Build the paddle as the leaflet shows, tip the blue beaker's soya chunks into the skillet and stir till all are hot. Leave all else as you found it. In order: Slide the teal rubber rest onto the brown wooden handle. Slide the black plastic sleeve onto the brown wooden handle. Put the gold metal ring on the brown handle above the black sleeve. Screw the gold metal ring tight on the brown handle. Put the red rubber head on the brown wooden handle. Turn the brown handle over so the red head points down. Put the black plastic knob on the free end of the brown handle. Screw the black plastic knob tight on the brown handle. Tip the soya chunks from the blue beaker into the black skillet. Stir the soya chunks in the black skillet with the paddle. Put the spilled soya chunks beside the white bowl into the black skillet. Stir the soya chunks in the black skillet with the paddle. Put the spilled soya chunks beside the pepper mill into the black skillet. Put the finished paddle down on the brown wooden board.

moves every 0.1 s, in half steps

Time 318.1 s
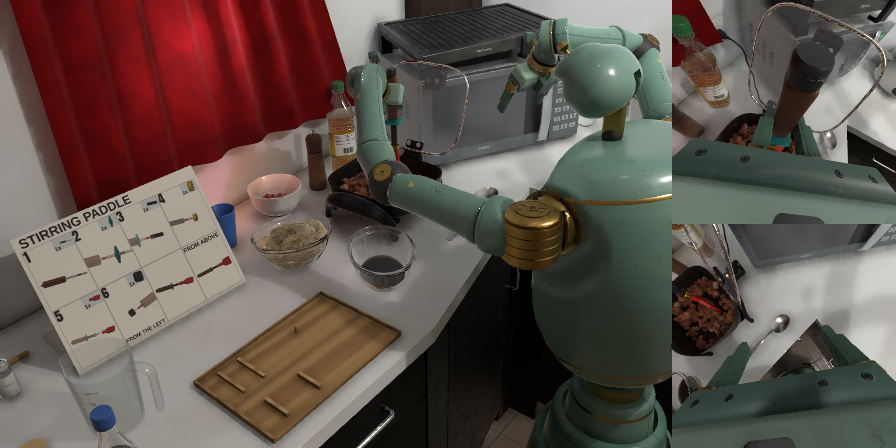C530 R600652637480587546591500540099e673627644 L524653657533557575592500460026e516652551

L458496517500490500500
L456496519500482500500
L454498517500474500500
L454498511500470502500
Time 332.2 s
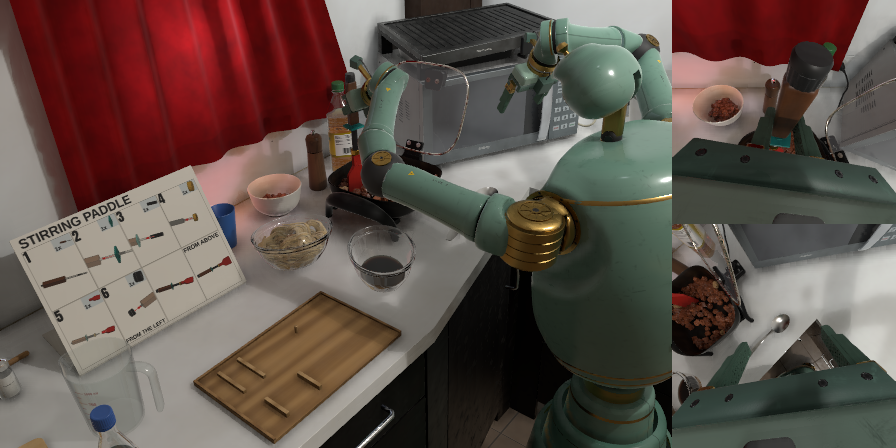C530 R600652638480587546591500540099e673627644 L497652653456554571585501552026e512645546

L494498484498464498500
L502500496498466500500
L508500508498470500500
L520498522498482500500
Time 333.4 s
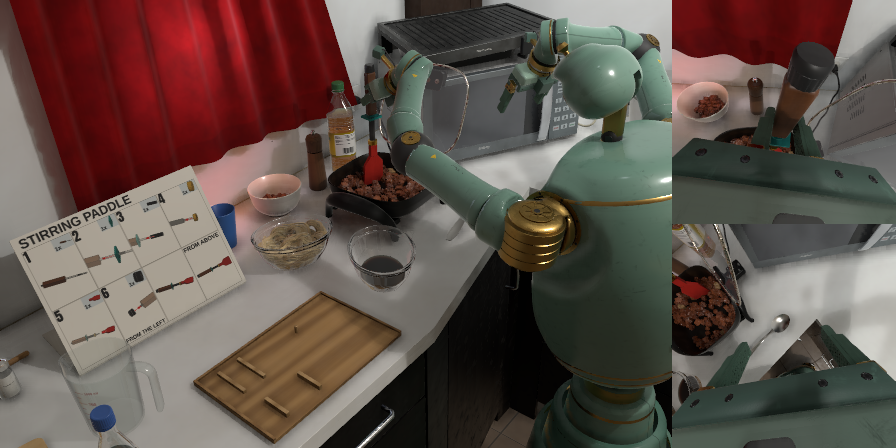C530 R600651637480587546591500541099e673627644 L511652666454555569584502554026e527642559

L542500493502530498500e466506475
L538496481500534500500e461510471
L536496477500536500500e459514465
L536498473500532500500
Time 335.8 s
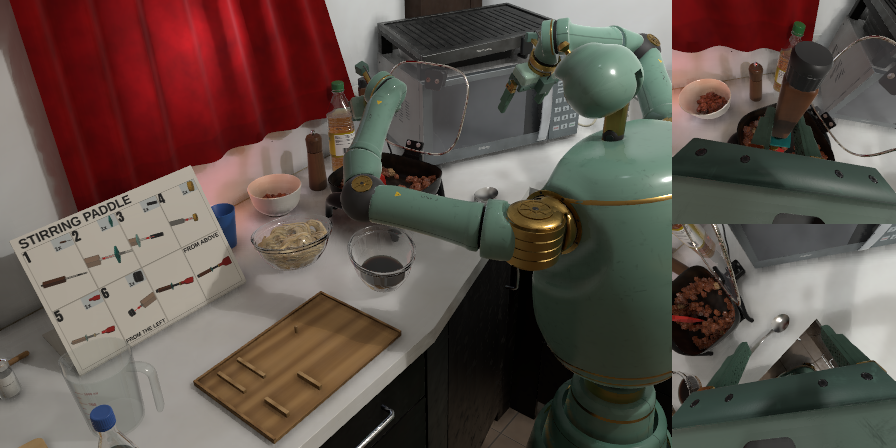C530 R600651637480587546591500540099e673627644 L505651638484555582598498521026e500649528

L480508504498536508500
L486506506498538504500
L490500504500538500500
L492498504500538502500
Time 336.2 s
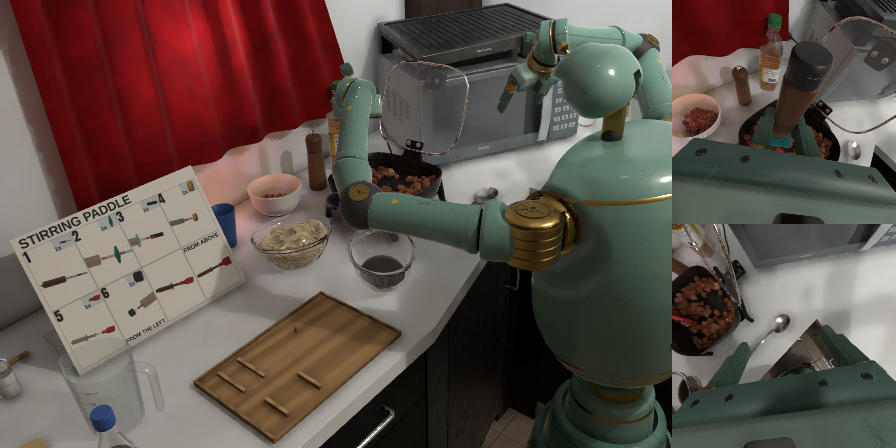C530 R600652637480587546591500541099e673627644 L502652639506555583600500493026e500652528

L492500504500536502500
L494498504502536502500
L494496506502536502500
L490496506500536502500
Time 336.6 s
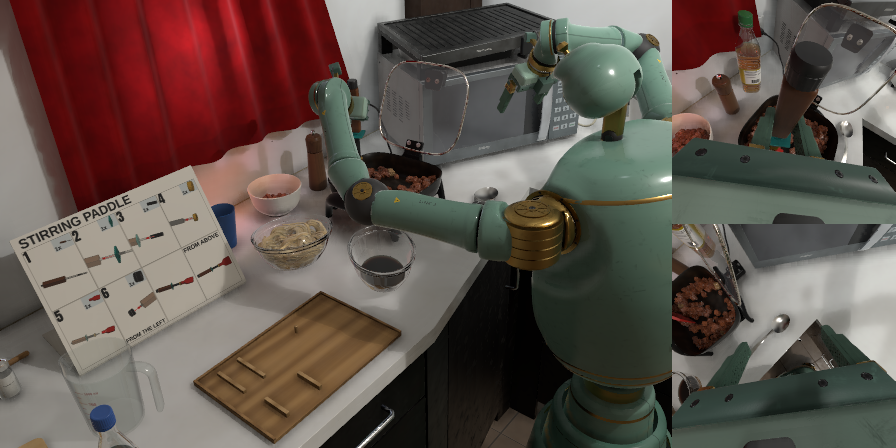C530 R600651637480587546591500540099e673627644 L500652640528555578594500466026e503653534

L488498508500534502500
L492498504502522502500
hold
hold
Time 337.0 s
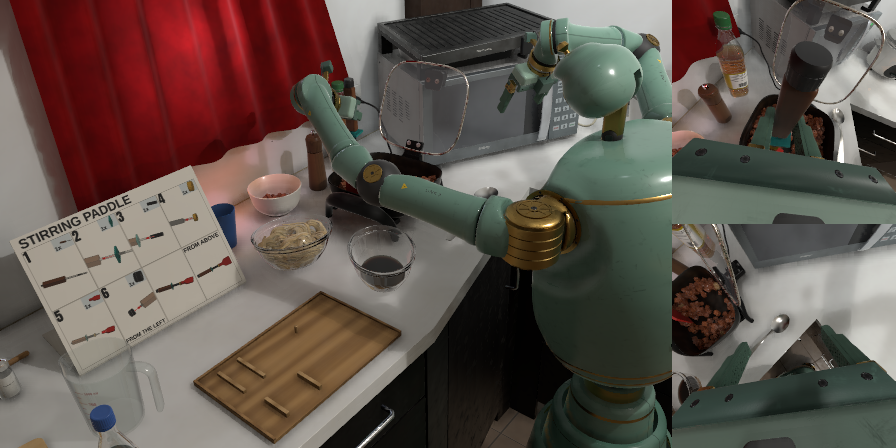C530 R600652638480587546591500540099e673627644 L499652641541555573587500451026e509648542

hold
L500500500
hold
hold
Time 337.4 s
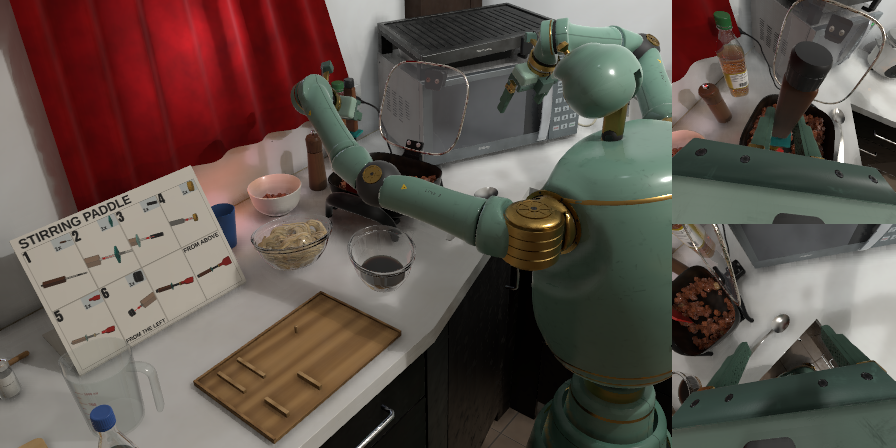C530 R600652637480587546591500540099e673627644 L499652641541555573587500451026e509649542

hold
hold
hold
hold
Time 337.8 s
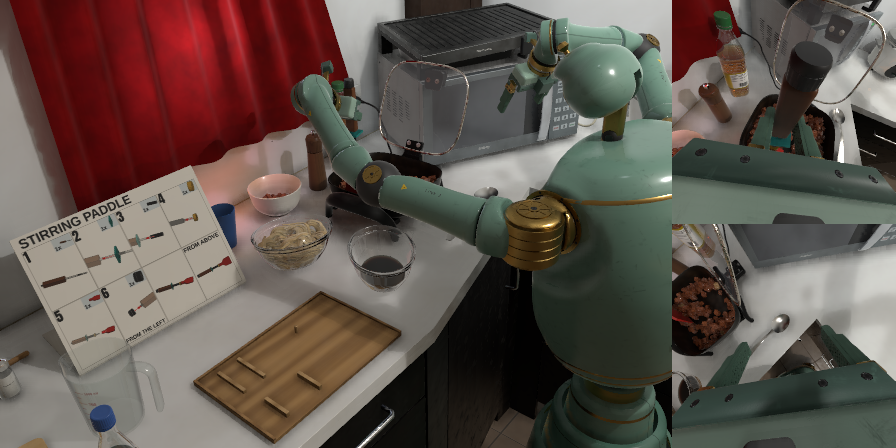C530 R600651637480587546591500540099e673627644 L499652641541555573587500451026e509649542

hold
hold
hold
hold
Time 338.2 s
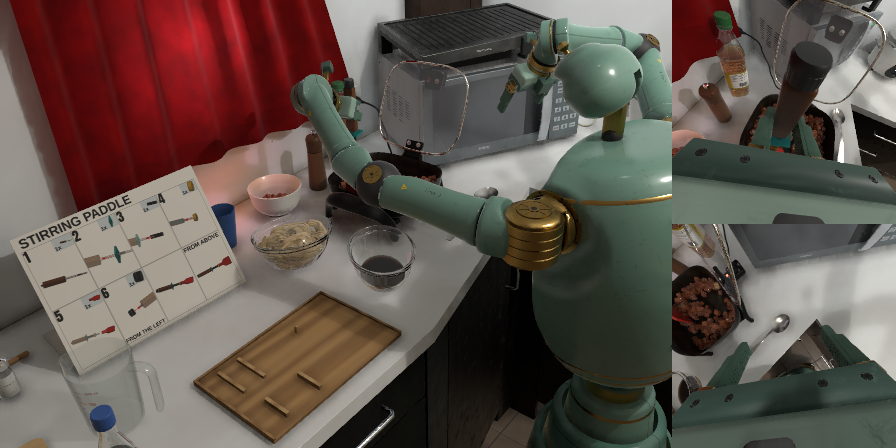C530 R600651637480587546591500540099e673627644 L499652641541555573587500451026e509649542

hold
hold
hold
hold
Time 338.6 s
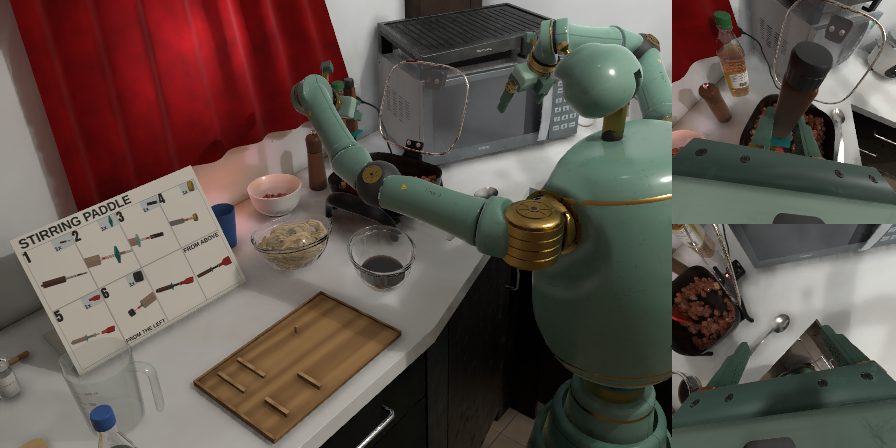C530 R600651637480587546591500540099e673627644 L499652641541555573587500451026e509649542

hold
hold
hold
hold
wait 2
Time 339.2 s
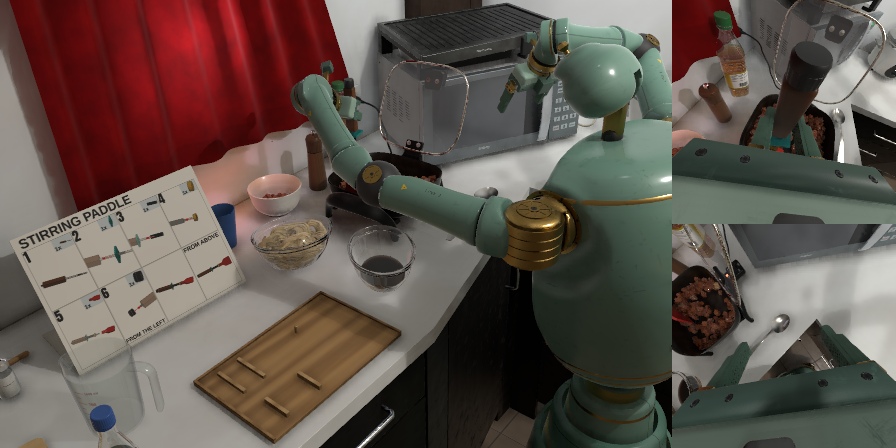C530 R600651637480587546591500540099e673627644 L499652641541555573587500451026e509649542

hold
hold
hold
hold
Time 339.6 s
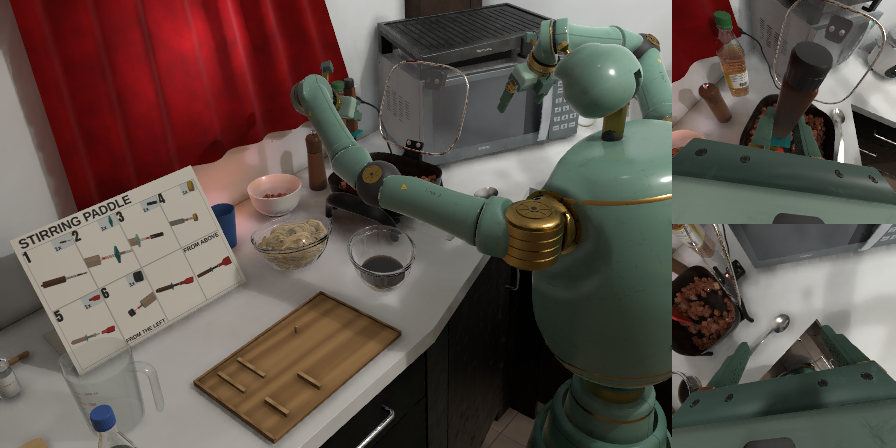C530 R600651637480587546591500540099e673627644 L499652641541555573587500451026e509649542

hold
hold
hold
hold
hold
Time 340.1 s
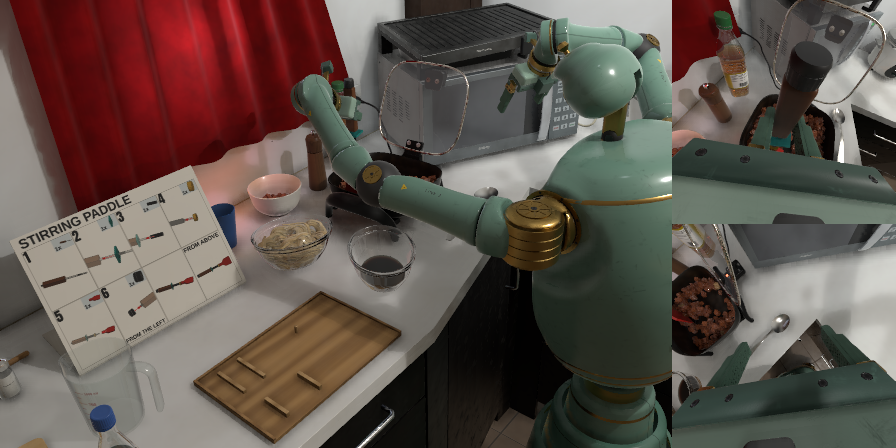C530 R600651637480587546591500540099e673627644 L499652641541555573587500451026e509649542

hold
hold
hold
hold
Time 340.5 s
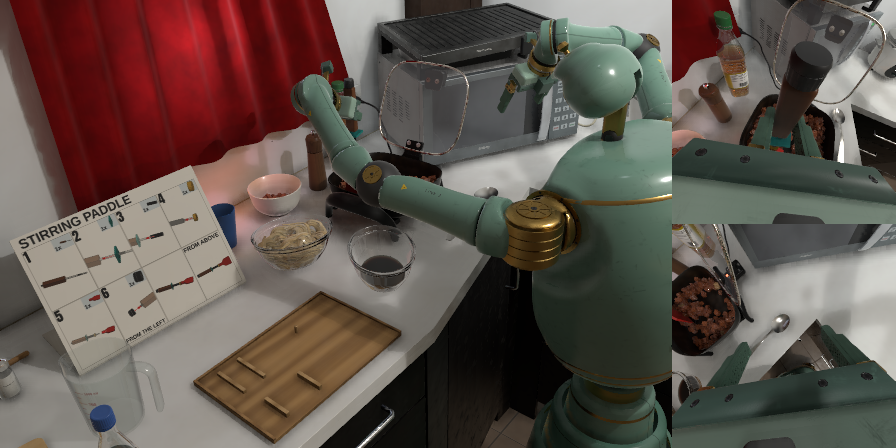C530 R600651637480587546591500540099e673627644 L499652641541555573587500451026e509649542

hold
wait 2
L518498488502504500500
L538498475502508500500
L543498469500508502500
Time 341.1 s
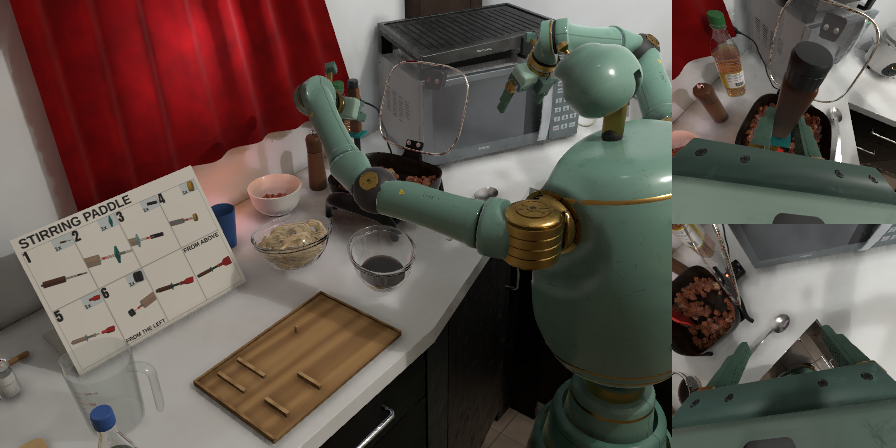C530 R600652638480587546591500541099e673627644 L502652639542555572586501449026e506652539

L543498467500508500500
L545498469500508500500
L545498471500506500500
L543498471500506500500
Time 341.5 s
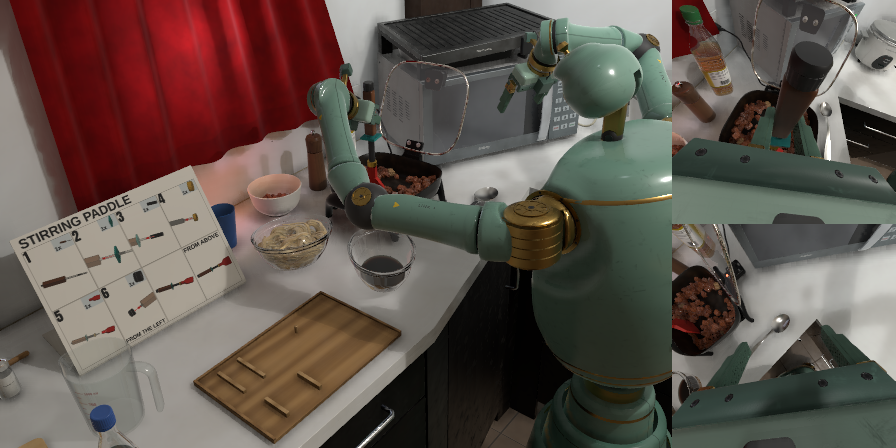C530 R600652637480587546591500541099e673627644 L511652633545555570584501445026e502656532

L542498473500504498500e485504470
L540496481500492498500e488504472
L536496489500480500500e487502470
L530496499500472500500
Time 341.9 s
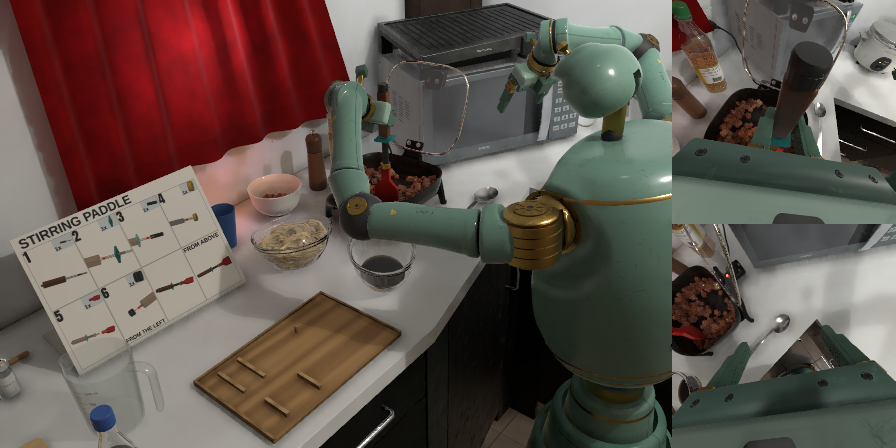C530 R600651637480587546591500541099e673627644 L519652629540555573587502451026e499657525

L524498510500466498500
L522496518500464498500
L520498520500464498500
L524498526500466500500
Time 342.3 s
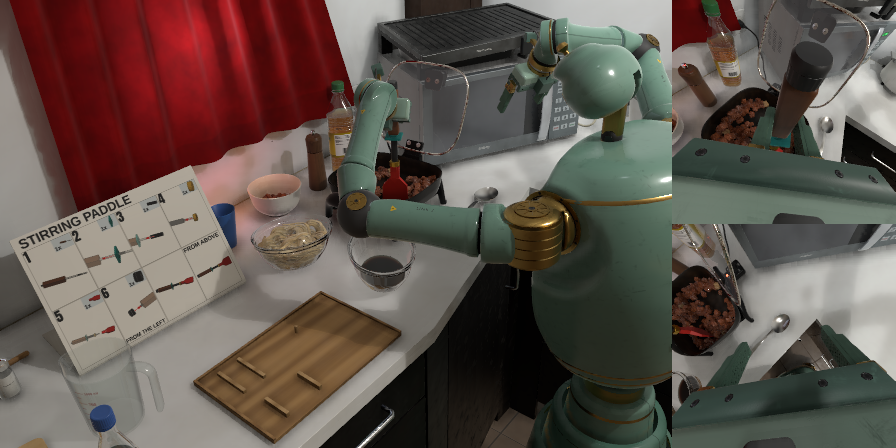C530 R600651637480587546591500540099e673627644 L524652632520555581597501475026e499654525

L529498531502470500500
L529498535502482500500
L527498538
L523496540502512498500
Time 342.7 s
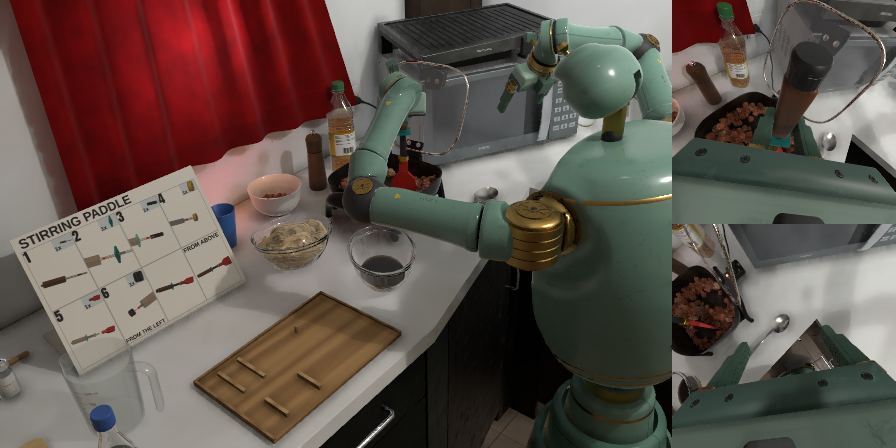C530 R600651637480587546591500540099e673627644 L530652640508555583599502489026e502651532

L517498540502524498500
L495498532502524498500
L472498522502516498500
L458498515502508500500
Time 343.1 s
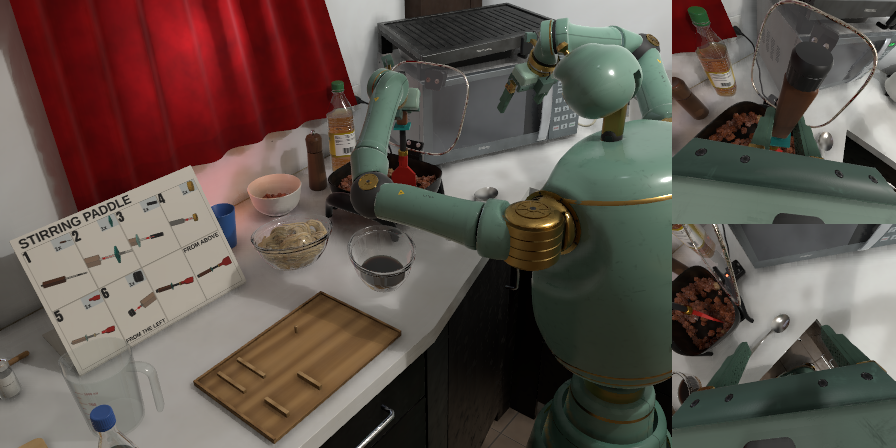C530 R600652638480587546591500540099e673627644 L529652647522555580596500474026e505653538

L454498511
L454496509
L454498509
L452498509
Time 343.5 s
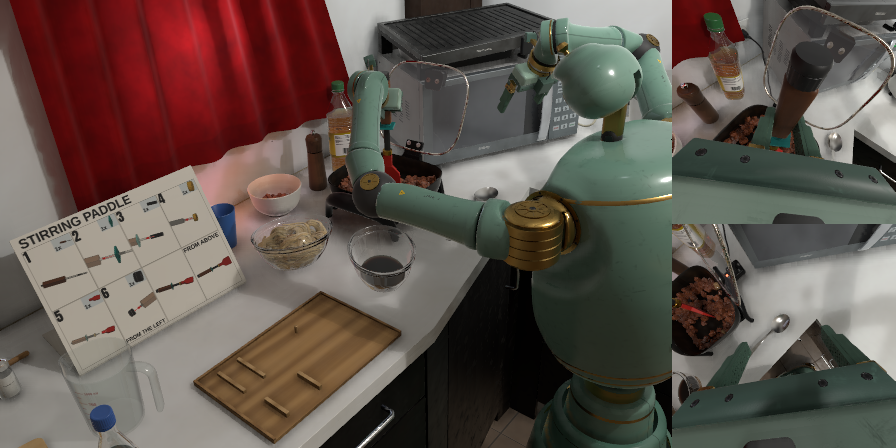C530 R600651637480587546591500540099e673627644 L519652650522555580596501472026e507653540

L452498507
L454498507
L454498509
L454496509502494500500
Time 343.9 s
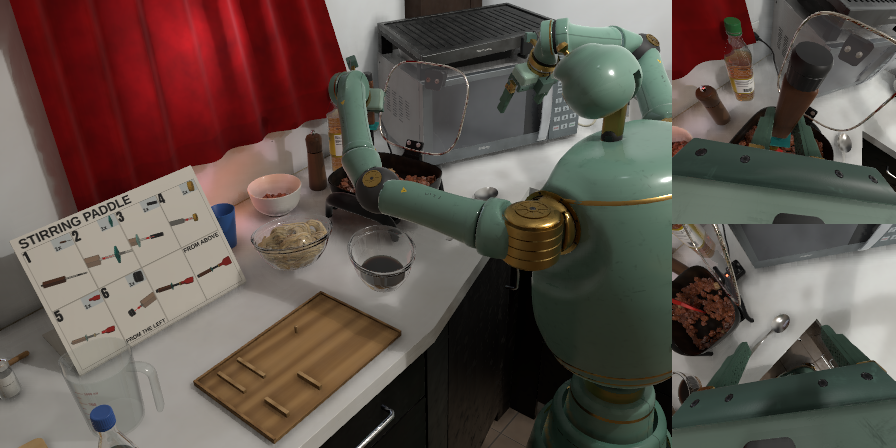C530 R600651637480587546591500540099e673627644 L508652652523555580596501472026e509652543

L456498507500488500500
L462500503500478502500
L470500501500468502500
L480502498500462500500
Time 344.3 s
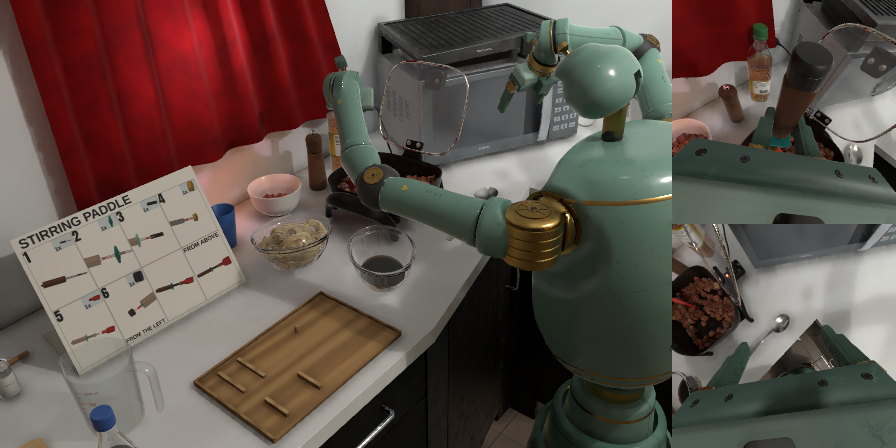C530 R600651637480587546591500540099e673627644 L501652653510554583599500487026e508651542

L488502496500462500500
L490502494498462502500
L490504494496462502500
L490502494498462502500e502480500
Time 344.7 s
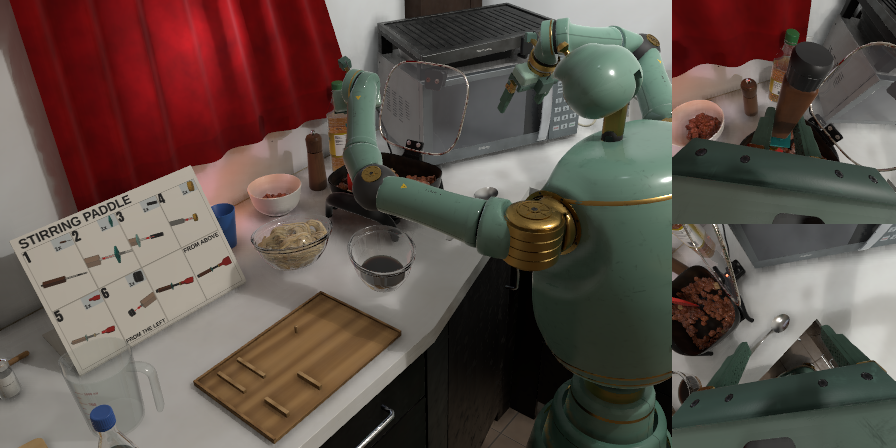C530 R600652637480587546591500540099e673627644 L498652652487555583599500516026e507649540

L492498494500462502500e504476502
L494498494500462500500
L494498494498464500500
L496498494498464502500
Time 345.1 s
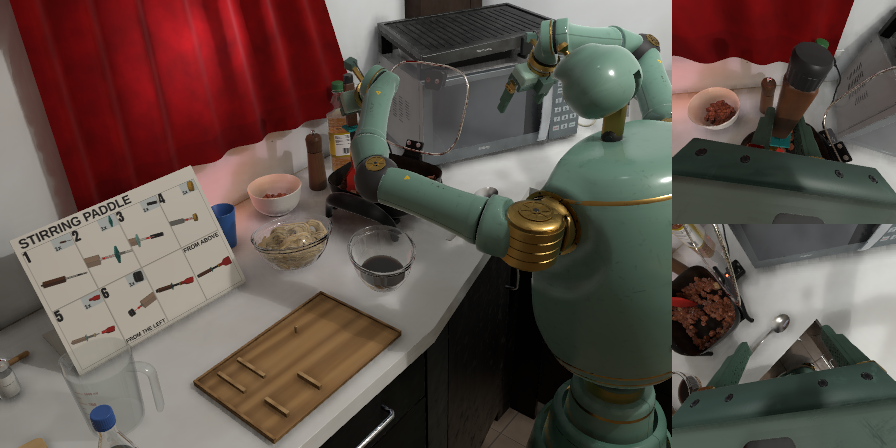C530 R600651637480587546591500540099e673627644 L496652652464555576590500543026e508645541

L496498492498462502500
L496498492498462500500
L498498496498464498500
L508500510500468500500
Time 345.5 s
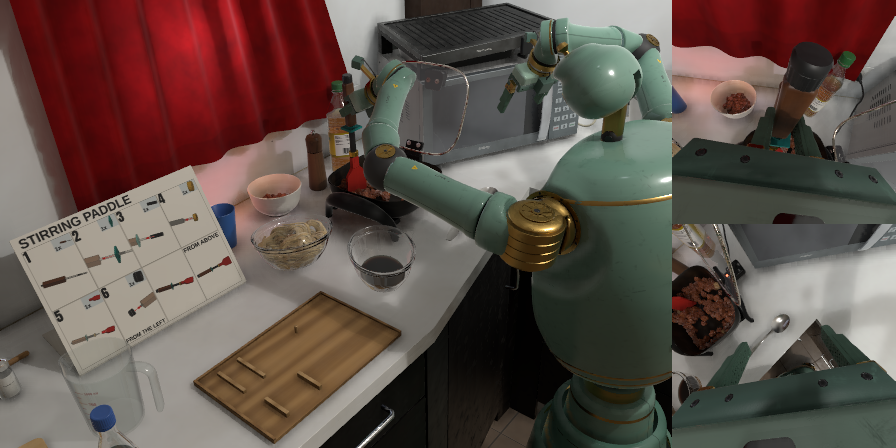C530 R600651637480587546591500540099e673627644 L495652650445555563575501566026e514642547

L520500524500476500500
L529498531500486500500
L531498535500498500500
L531498537502510500500
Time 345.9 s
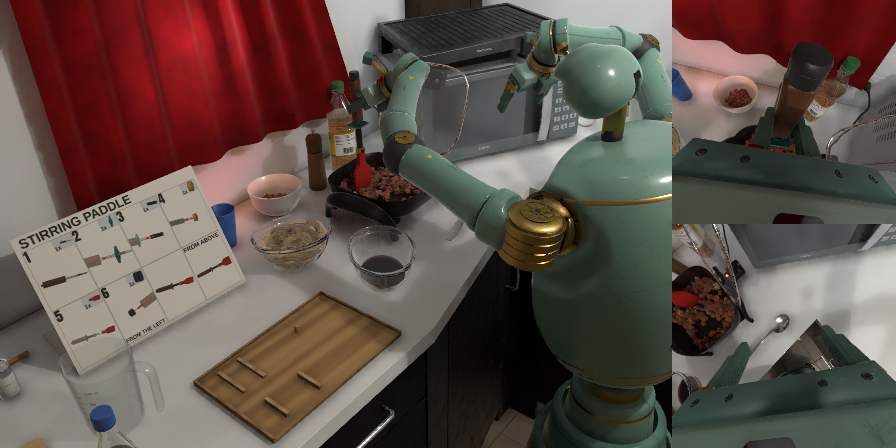C530 R600651638480587546591500540099e673627644 L500652657438555555567502574026e524640557

L533498537502520500500
L535498539502528500500
L535498535502532500500
L542500527504528498500
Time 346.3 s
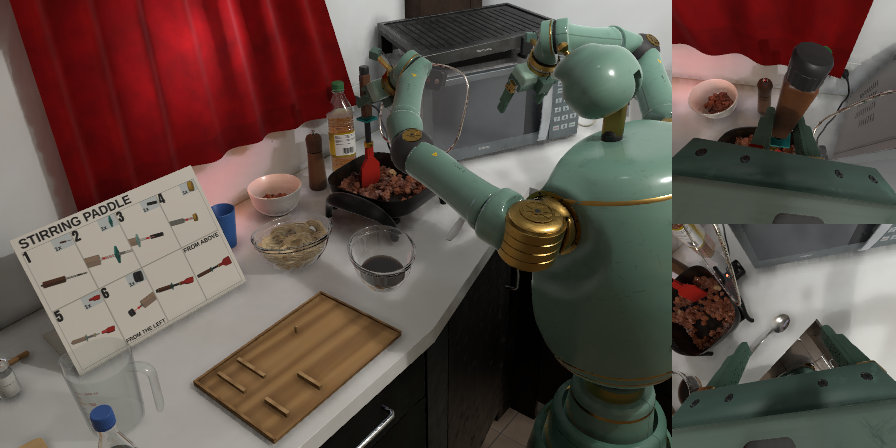C530 R600651637480587546591500541099e673627644 L507652664448555565580503561026e527641559

L546502517504524496500e490502492
L548504505502530494500
L548506493502536492500
L546508485502538490500
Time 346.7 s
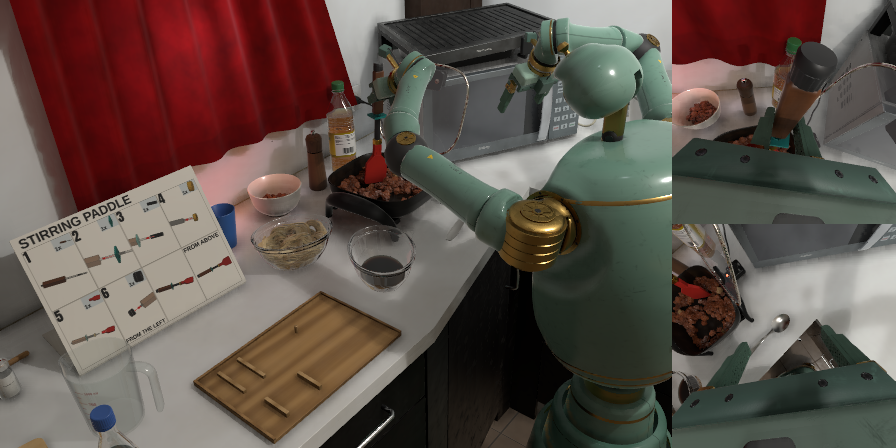C530 R600651637480587546591500541099e673627644 L515651665462554575590505542027e523641556

L542508481502536490500
L537498471500528496500
L539496465500520498500
L537496463500508500500
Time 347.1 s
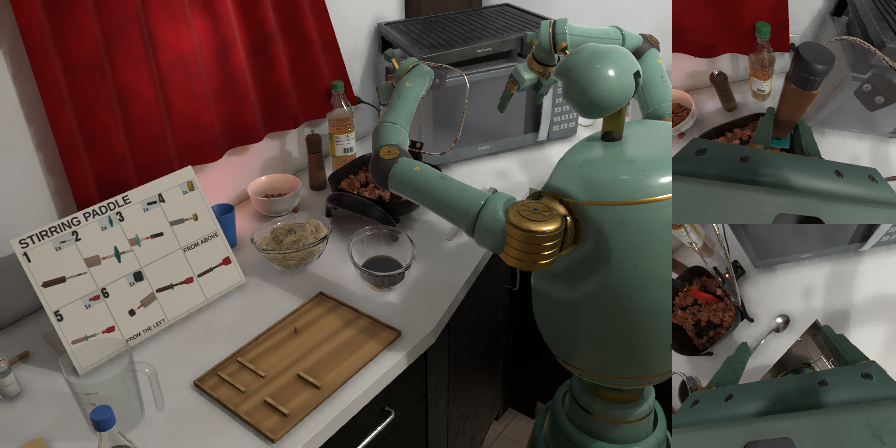C530 R600652638480587546591500540099e673627644 L523652661480555581597501524026e515645549

L533500463500494500500
L531500463498480500500
L527498466498472500500
L518498478500480500500
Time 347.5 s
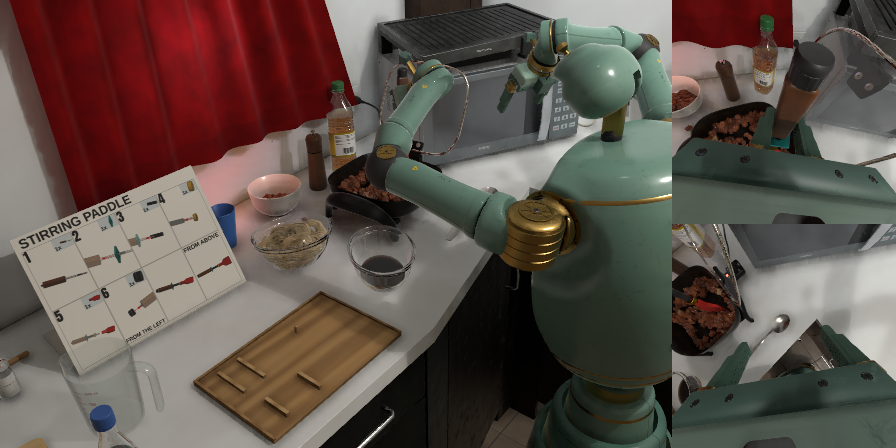C530 R600652637480587546591500540099e673627644 L530652653471555579594501534026e514643548

L508498490
L502500496498498498500
hold
L502498498498500498500
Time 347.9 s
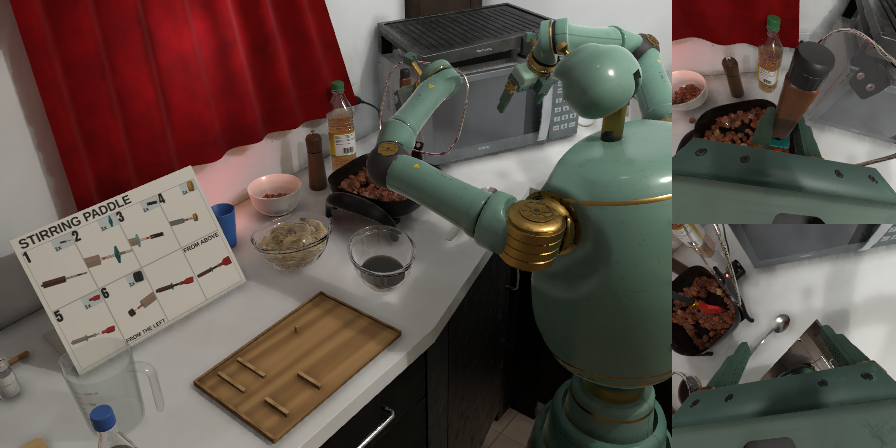C530 R600652637480587546591500540099e673627644 L531652652469554578593501537026e515642548

Le500490496
hold
hold
hold
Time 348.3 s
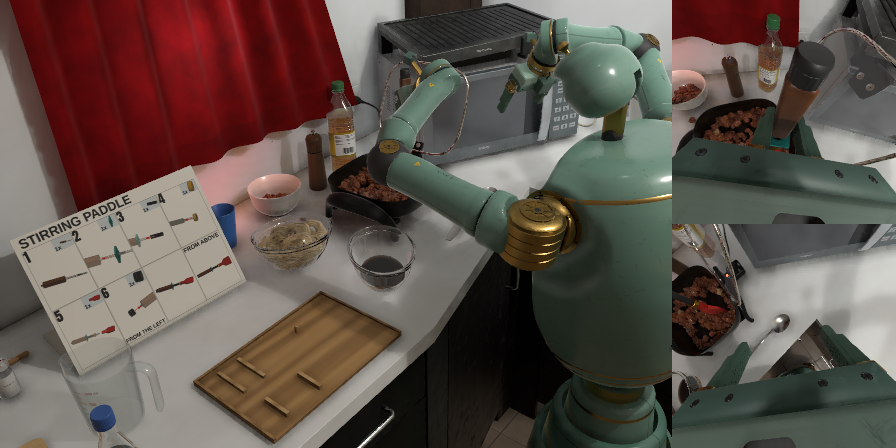C530 R600651637480587546591500541099e673627644 L531652652469555578593501537026e515641548

hold
hold
hold
hold
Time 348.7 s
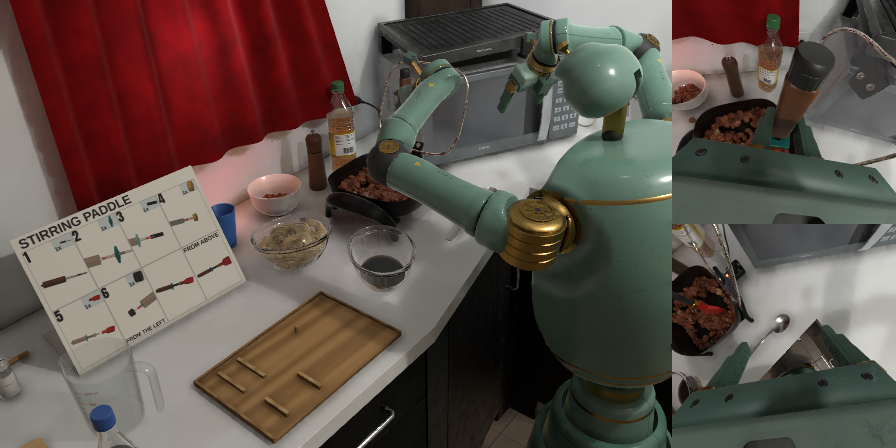C530 R600651637480587546591500540099e673627644 L531652652469555578593501537026e515641548

hold
hold
hold
hold
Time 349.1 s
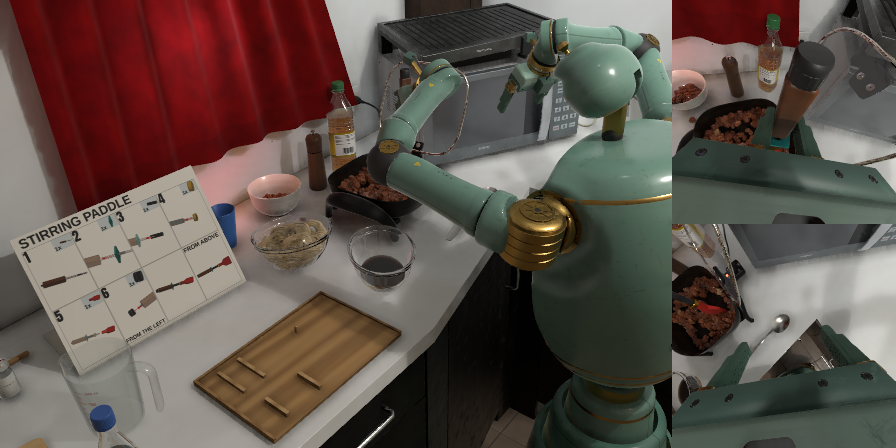C530 R600651637480587546591500540099e673627644 L531652652469555578593501537026e515641548

hold
hold
hold
hold
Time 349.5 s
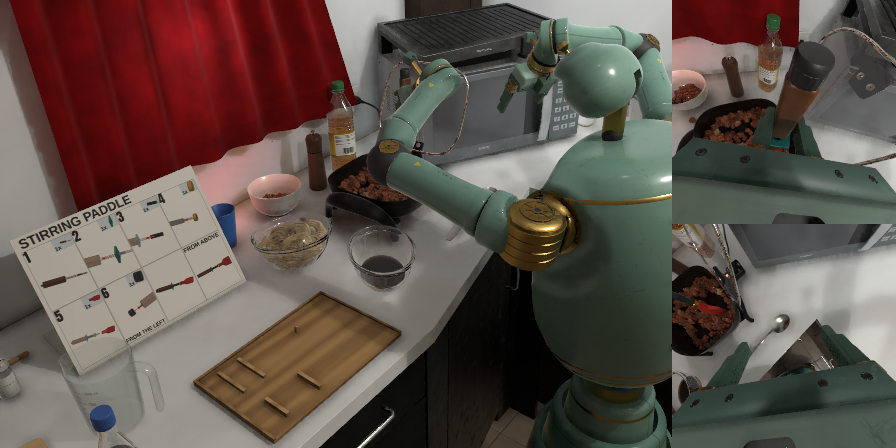C530 R600652637480587546591500540099e673627644 L531652652469555578593501537026e515641548

hold
hold
hold
hold
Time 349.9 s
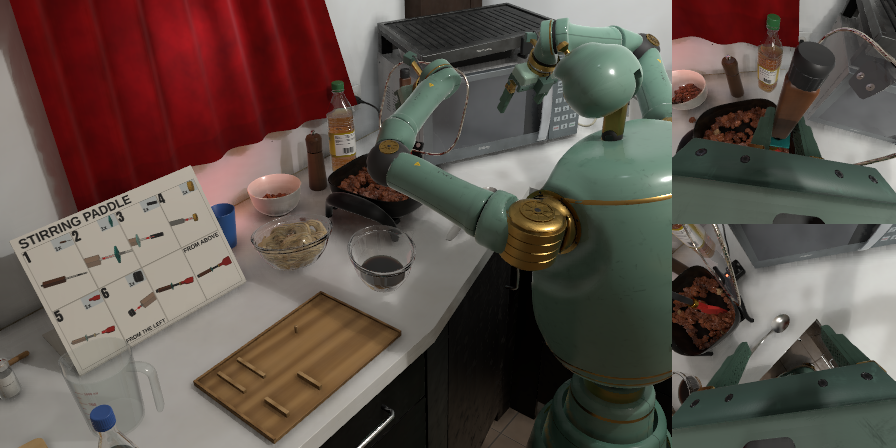C530 R600652637480587546591500540099e673627644 L531652652469555578593501537026e515641548

hold
hold
hold
hold
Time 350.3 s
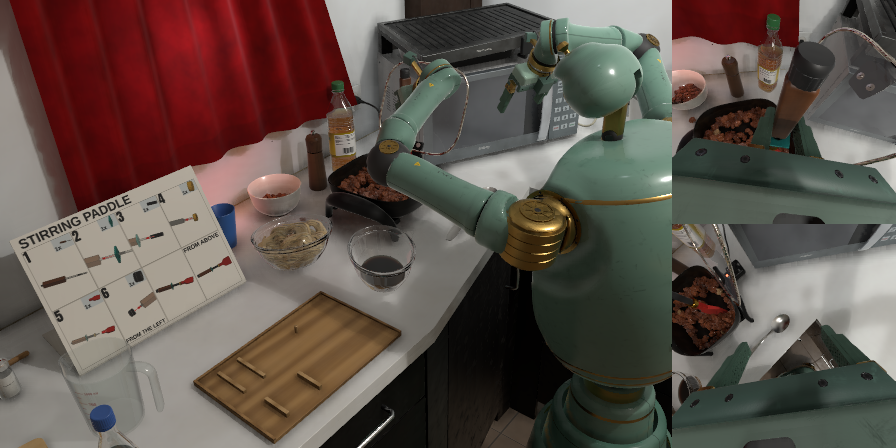C530 R600652637480587546591500540099e673627644 L531652652469555578593501537026e515641548

hold
hold
L498498496
L484498488
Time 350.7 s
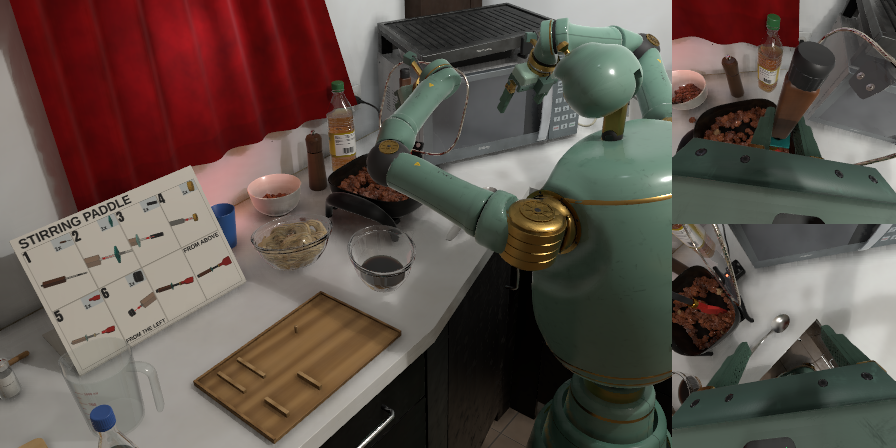C530 R600652638480587546591500540099e673627644 L531652652469555578593501537026e515641548

L470498481
L460498477
L460498475500498500500
L460498475
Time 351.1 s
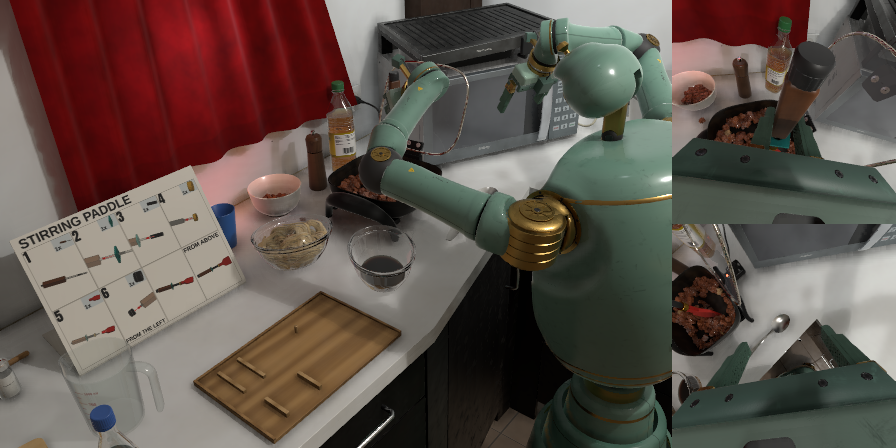C530 R600652637480587546591500541099e673627644 L523652648469555577593500537026e510642542

L460498475
L460498475
L458500475498498502500
L458500477
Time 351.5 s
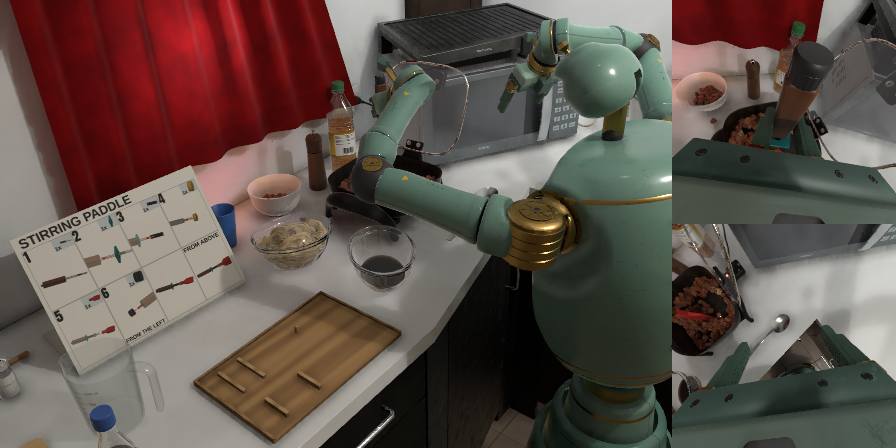C530 R600651637480587546591500540099e673627644 L515652643469555578593499538026e505644536

L456502477
L460498483500508502500
L466498487502520500500
L476498494500528500500
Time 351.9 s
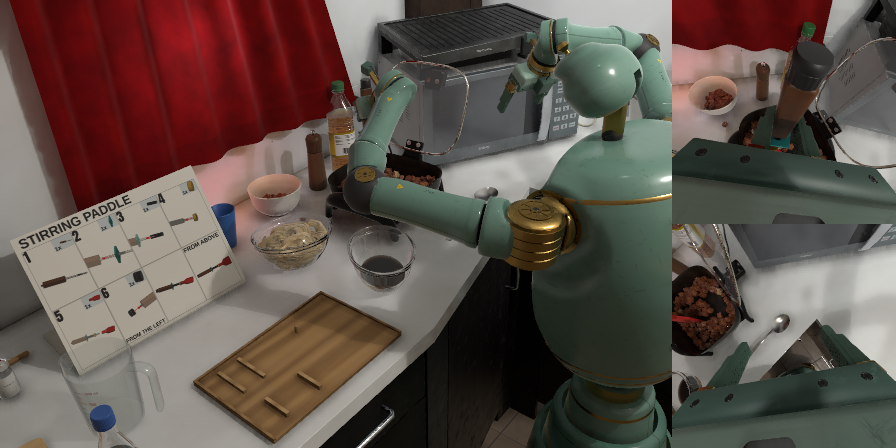C530 R600652637480587546591500541099e673627644 L506652639473555579595501532026e502646530

L484498500500534500500
L488498502500536502500
L488496502500536502500
L490496502500536502500
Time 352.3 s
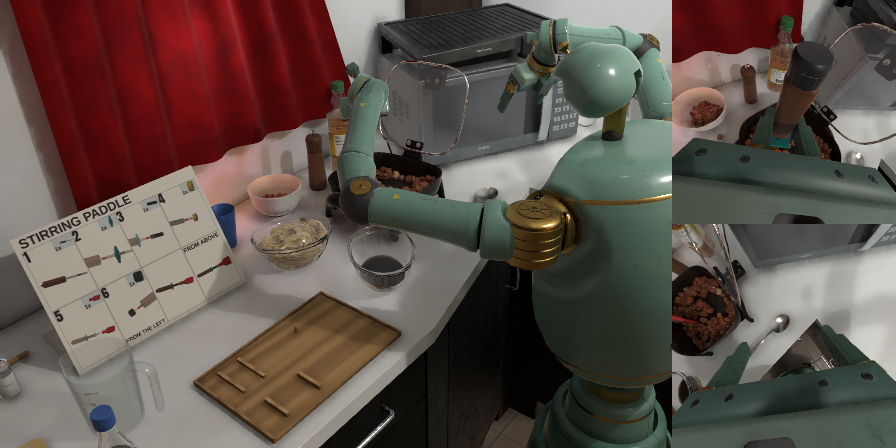C530 R600652637480587546591500541099e673627644 L503653640492556583600500509026e500650527

L490498502502536502500
L492498502502538500500
L494498502500538500500
L494498502500536502500
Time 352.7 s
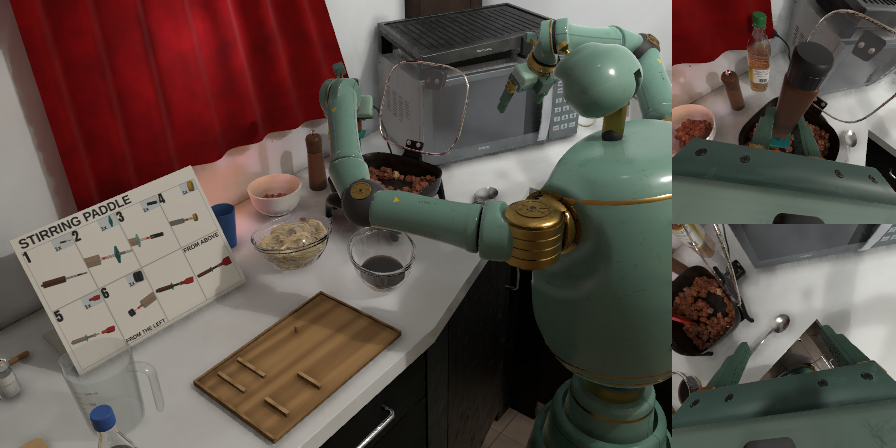C530 R600651637480587546591500540099e673627644 L501652640516555582598500481026e502652531

L494498502502536502500
L498498500502536502500
L504498498502536502500
L516498488502536500500
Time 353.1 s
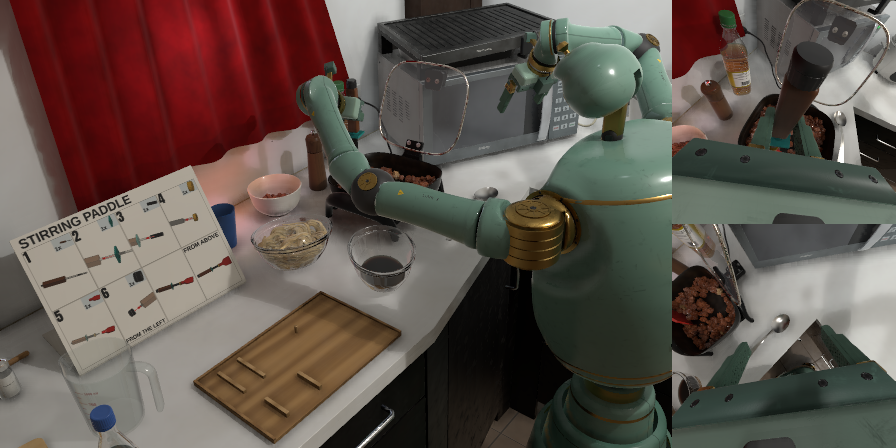C530 R600651637480587546591500540099e673627644 L500652640540555573588501452026e507650539

L528498480500534500500
L535496471500526502500
L539498469500518500500
L537498469e477520466
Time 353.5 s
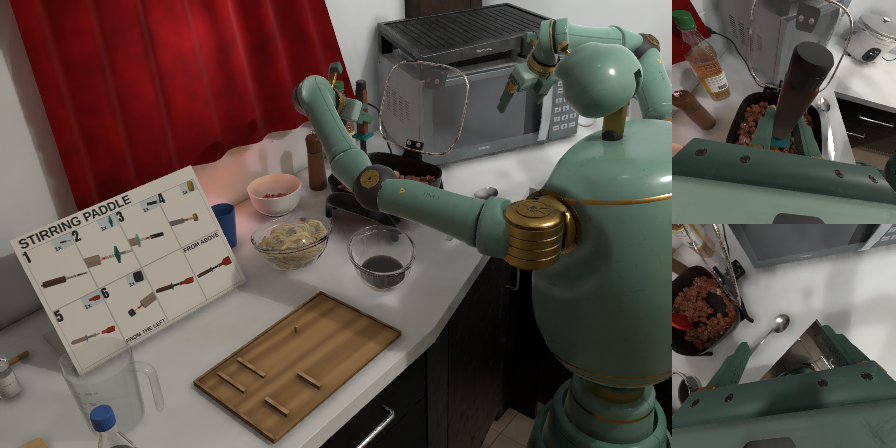C530 R600652638480587546591500541099e673627644 L506652636552555565577501437026e507651540

L537498469e473518460
L541498469498498500500
L542500473498494500500
L540500481498484500500
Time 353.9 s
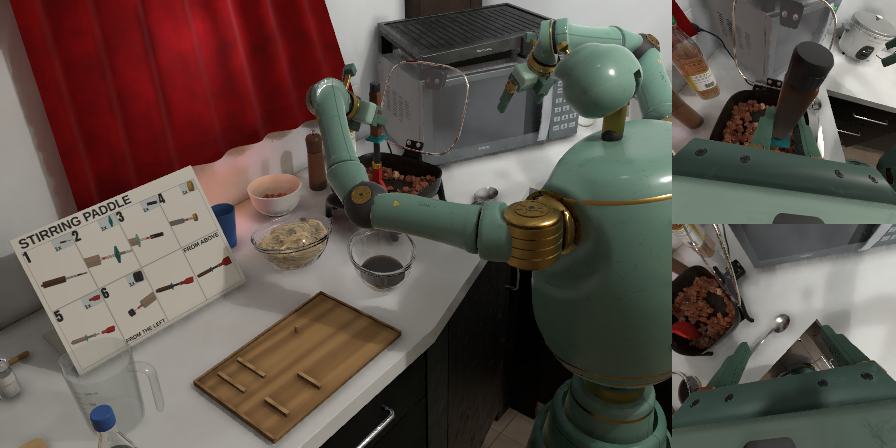C530 R600652637480587546591500541099e673627644 L515652630552555565577501437026e502655531

L538502489498474498500
L530502499498466498500
L522496508500464500500
L518496512500464500500
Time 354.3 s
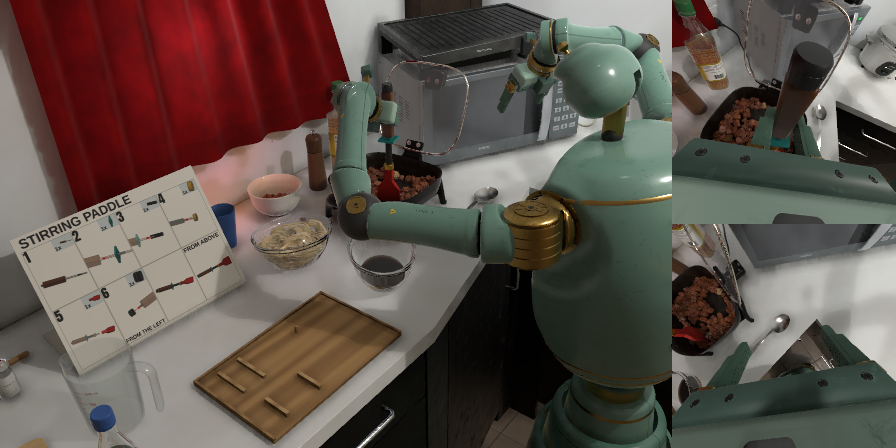C530 R600651637480587546591500541099e673627644 L521653629536556575590501457026e499656524

L518496514502464498500
L516498514502464498500
L516498514500464500500
L516498514500464500500
